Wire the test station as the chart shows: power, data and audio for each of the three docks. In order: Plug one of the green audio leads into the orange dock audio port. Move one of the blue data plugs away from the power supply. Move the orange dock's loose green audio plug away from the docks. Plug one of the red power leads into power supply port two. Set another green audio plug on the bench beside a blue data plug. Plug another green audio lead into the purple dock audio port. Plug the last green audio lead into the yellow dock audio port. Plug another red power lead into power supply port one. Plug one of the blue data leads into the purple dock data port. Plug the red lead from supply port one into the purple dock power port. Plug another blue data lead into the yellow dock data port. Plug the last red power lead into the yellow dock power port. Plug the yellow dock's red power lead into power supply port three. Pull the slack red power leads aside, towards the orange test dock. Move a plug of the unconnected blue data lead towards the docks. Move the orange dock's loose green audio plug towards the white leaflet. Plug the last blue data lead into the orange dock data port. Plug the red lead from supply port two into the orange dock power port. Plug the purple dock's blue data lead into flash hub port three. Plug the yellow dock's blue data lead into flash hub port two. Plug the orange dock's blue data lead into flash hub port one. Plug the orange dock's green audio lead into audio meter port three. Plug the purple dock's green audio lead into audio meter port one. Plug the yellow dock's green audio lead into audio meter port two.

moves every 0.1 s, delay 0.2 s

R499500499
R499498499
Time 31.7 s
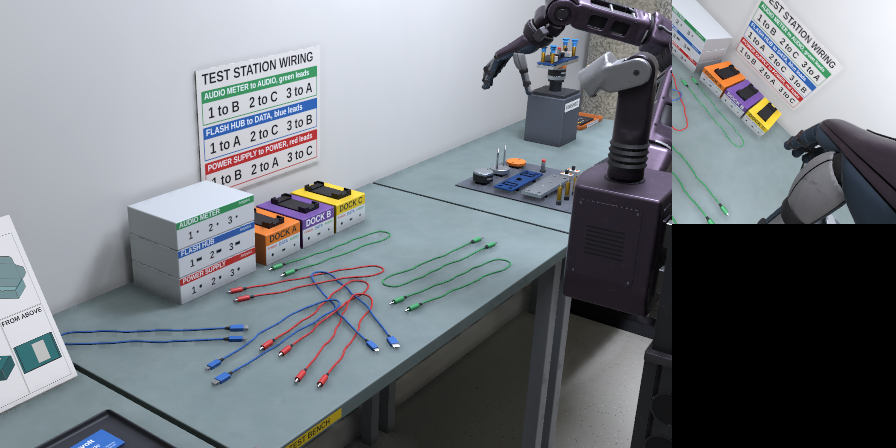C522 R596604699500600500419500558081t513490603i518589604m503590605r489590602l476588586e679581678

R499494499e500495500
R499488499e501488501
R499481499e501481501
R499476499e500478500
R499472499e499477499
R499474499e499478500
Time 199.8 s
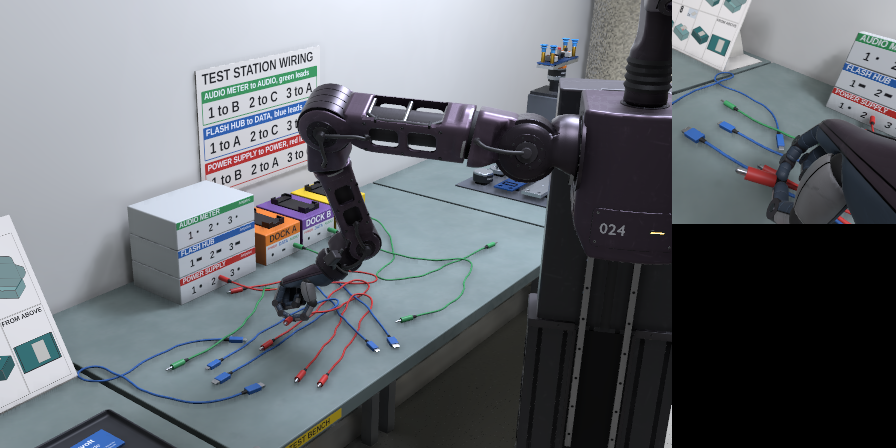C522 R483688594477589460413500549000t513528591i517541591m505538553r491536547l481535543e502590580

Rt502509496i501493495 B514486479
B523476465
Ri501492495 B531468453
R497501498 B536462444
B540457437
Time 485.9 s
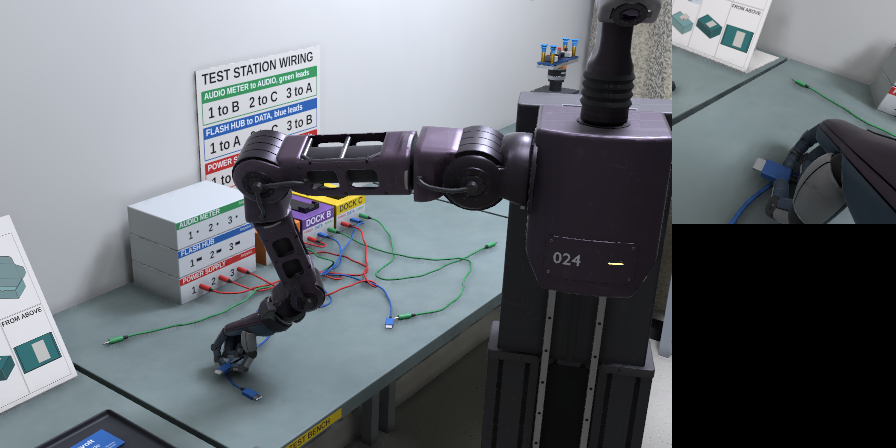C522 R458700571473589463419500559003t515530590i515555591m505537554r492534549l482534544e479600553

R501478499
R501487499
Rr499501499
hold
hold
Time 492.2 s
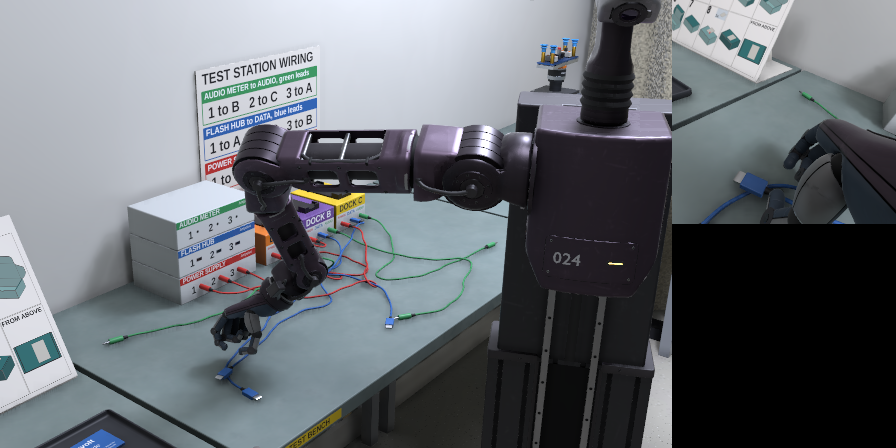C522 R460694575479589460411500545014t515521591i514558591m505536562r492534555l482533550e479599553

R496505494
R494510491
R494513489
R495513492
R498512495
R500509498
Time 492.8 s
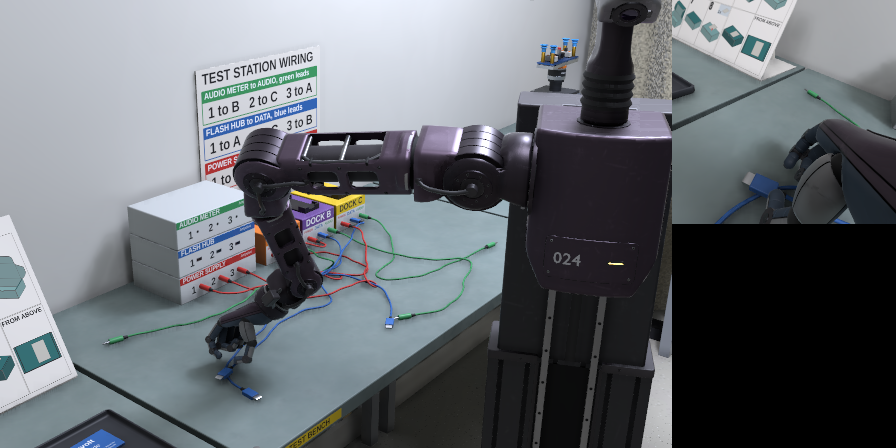C522 R457698572479589460411500545014t515521591i514558591m505536562r492534555l482533550e479601554

R501506499
hold
hold
hold
Rt500505500i500495500
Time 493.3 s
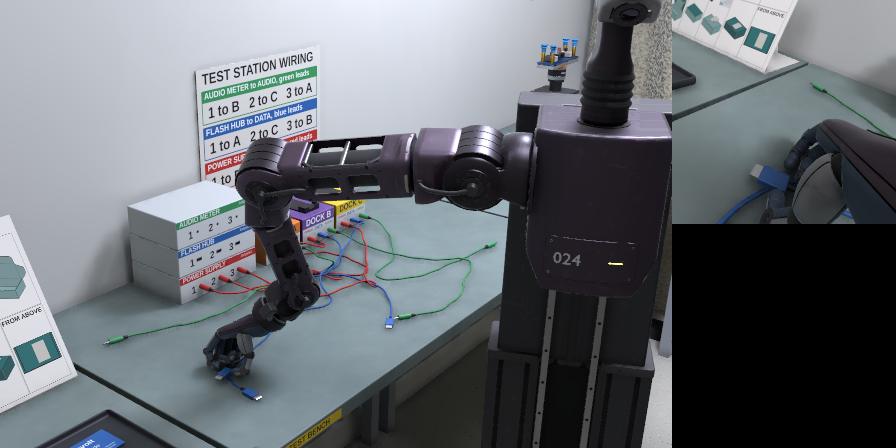C522 R457702571479589460411500545014t515521591i514558591m505536562r492534555l482533550e480605554

hold
Ri500495500
Rt500502500i501495500
Ri501495500
Rt500499500i500499500
Rt500500498i500498498m500500499r500500499l501500499
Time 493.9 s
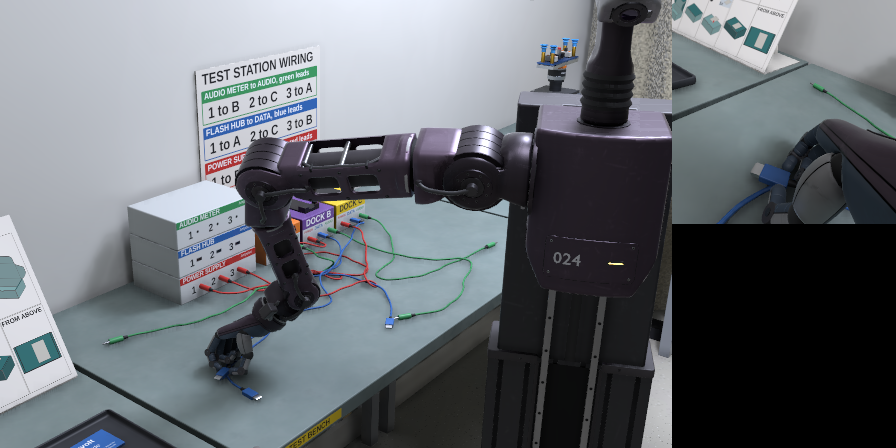C522 R457702571479589460411500545007t515525591i515553592m505536562r492534555l482533550e480605554

Rt500504497i500496497m500500497r500500497l501500498
hold
Rt501505499i501496499m500500497l501500498
Rm500500497r500500498l501500498
Rr500500498
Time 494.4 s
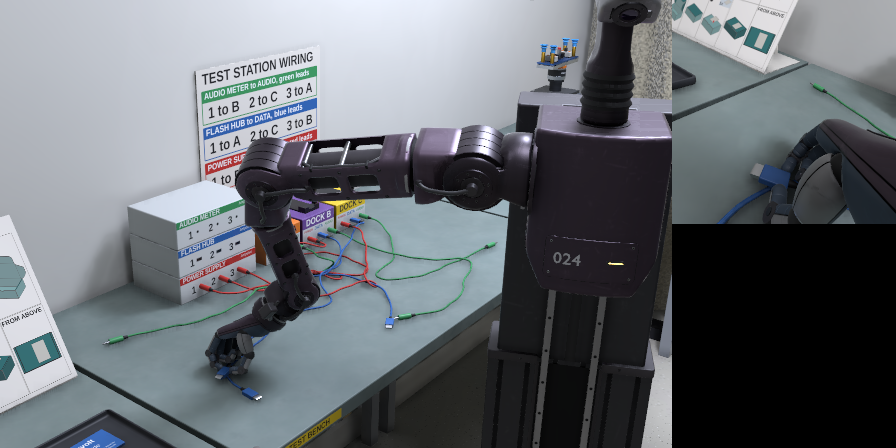C522 R457702571479589460411500545005t514525590i515550591m505536560r492534553l482533549e480605554

Rt500505498i500495498m500500497r500500498l500500498
Rt500506498i500494498r500500498l500500498
R501497499t500508496i501492496m500500497r500500498
R501494499t501508496r500500498l500500498
R500488499t501509496i502491496m500501498r500501498
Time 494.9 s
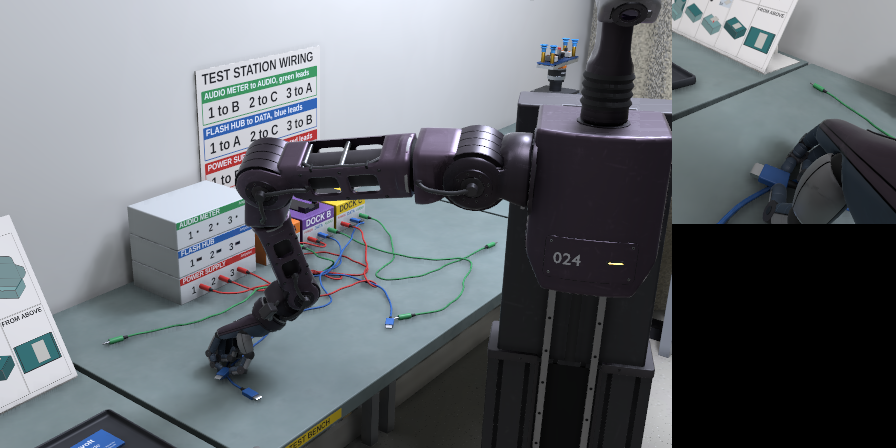C522 R457702571479589460411500545005t515526590i515550592m505536556r492534551l482533546e480605554

R500481499l500501499
R501474499m500501499
R501470499r500501499
R501475499
R501483499
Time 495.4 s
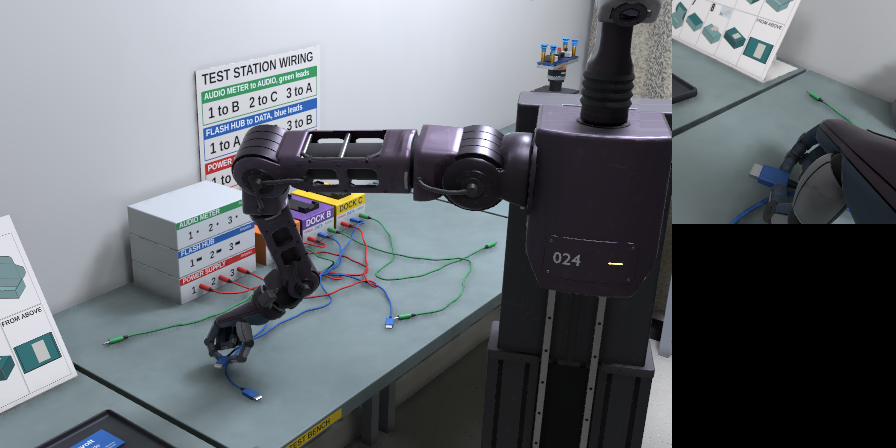C522 R456695571479589460411500545005t515526590i516550592m505537553r492534548l482534544e479598553

R501491499
hold
hold
hold
R501499500500502500500
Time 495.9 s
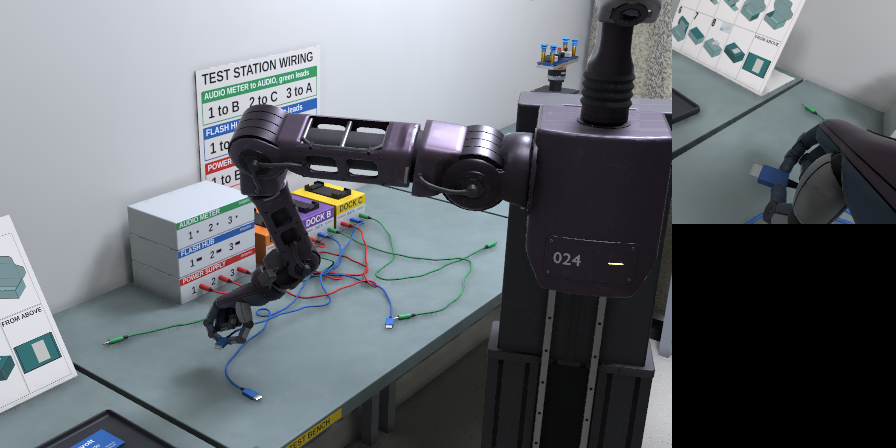C522 R457687571479589460411500545005t515526590i516550592m505538553r492535548l482534544e478591551

R502499501500506500500
R502499503500511500500
R503498506500515500500
R503497507500518501500
R503497507500519501500
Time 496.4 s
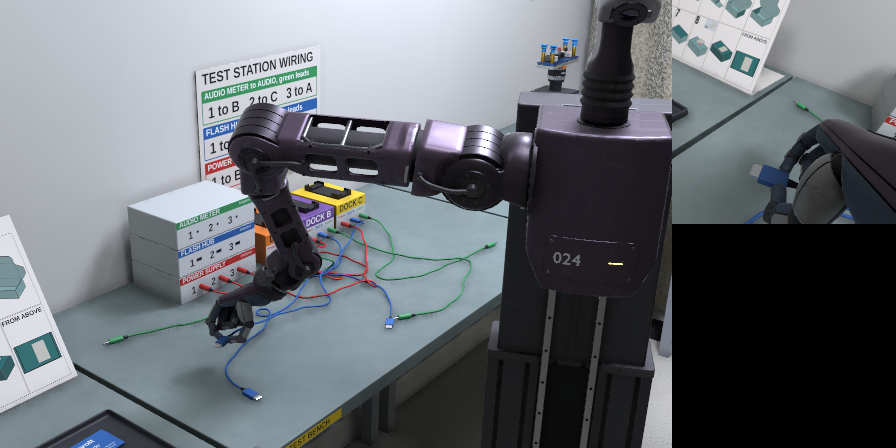C522 R457687573475589462416500555005t515526590i516550592m505538553r492535548l482534544e478591551

R503498507501520500500
R503498507501520500500
R503498507500520500500
R503498507500519500500
R503498507501520500500
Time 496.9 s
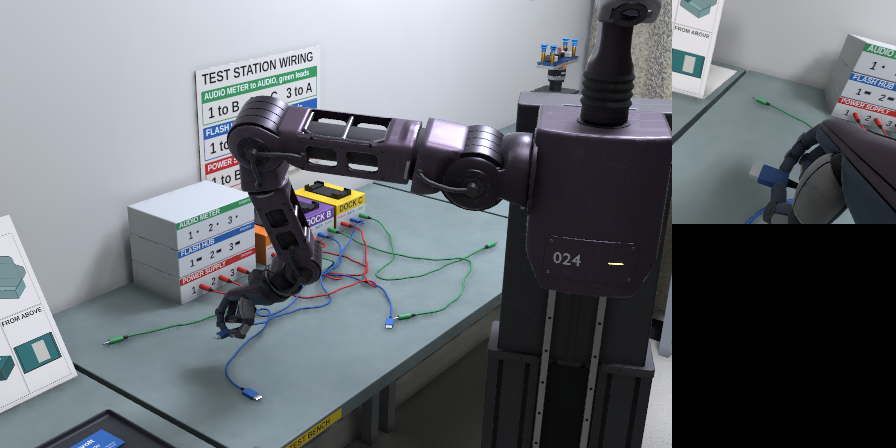C522 R458686577463589473440499580005t515526590i516550592m505538553r492535548l482534544e478588550

R503497507501520500500t502509497i501491495r499501499l500501499
R502497507500519500500
R502498507500519500500
R502498507501520500500e501495501
R502497506501520500500
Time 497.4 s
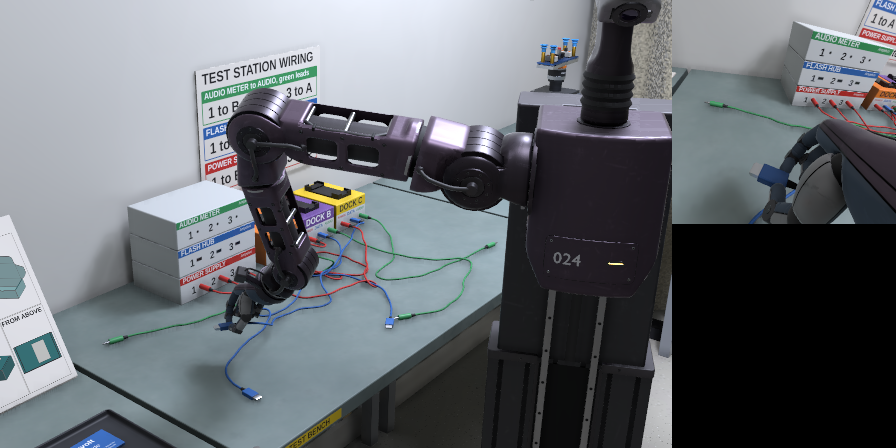C522 R458685582456589487471499596005t516526591i516550592m505538553r491536547l482535543e478585548

R503497507500519500500
R503498507500519500500
R502498507501520499500
R502498507501520499500
R502497507500520500500
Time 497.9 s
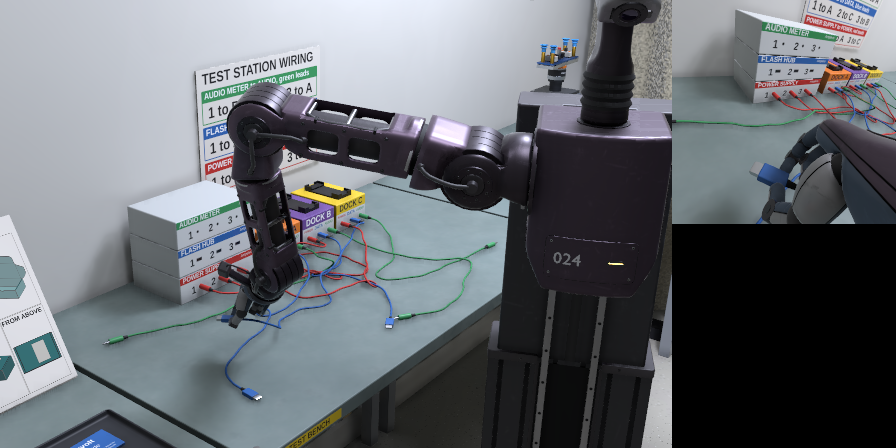C522 R459684586455589503505499600005t516526591i516550592m505538553r491536547l482535543e479582548

R502497508500520500500
R502497508501519500500
R502497507501520500500
R502498507500520500500
R502498508500520500500
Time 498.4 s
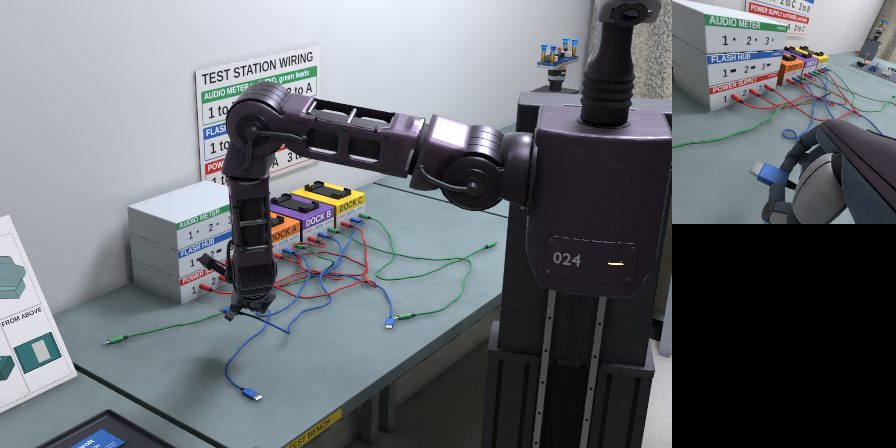C522 R460683591459589520539498592005t516526591i516550592m505538553r491536547l482535543e478581546

R502498508501519499500
R502497507501517499500
R502498504500513500500
R502499502500509500500
R502499501500505500500
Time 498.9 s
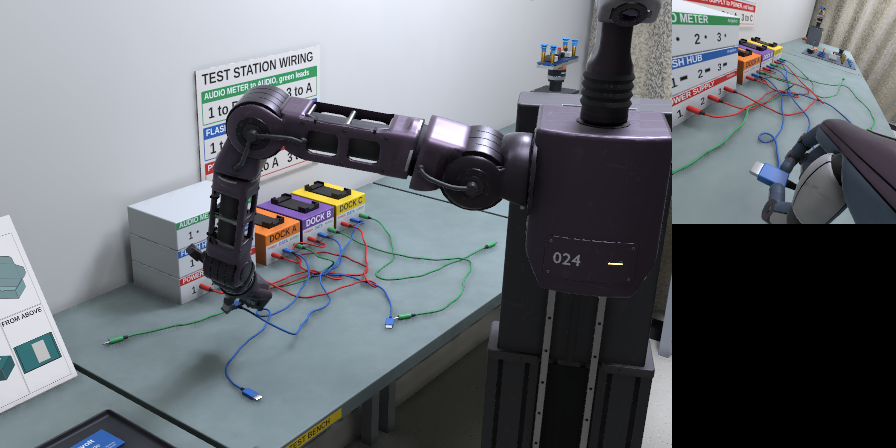C522 R460682595468589532567497574005t516526591i516550592m505538553r491536547l482535543e478583547

hold
hold
hold
B499498496
B498493485
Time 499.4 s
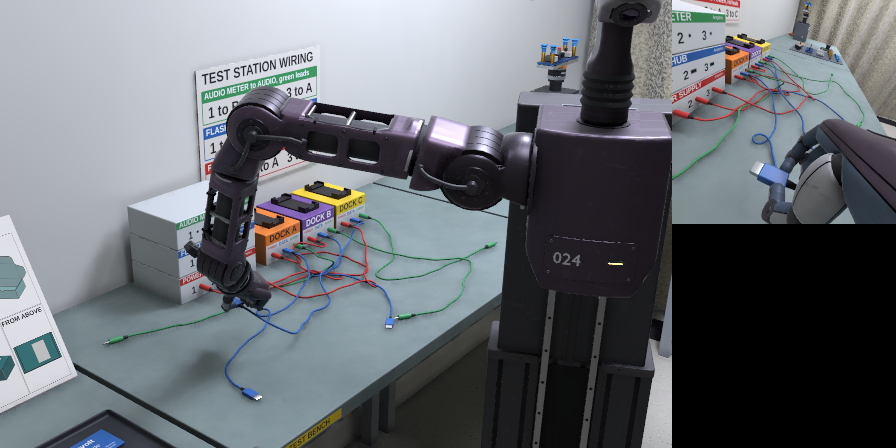C522 R461682596470589534571498570005t516526591i516550592m505538553r491536547l482535543e478583548

B496485469
B494478454
B492472443
B490468434
B489467431
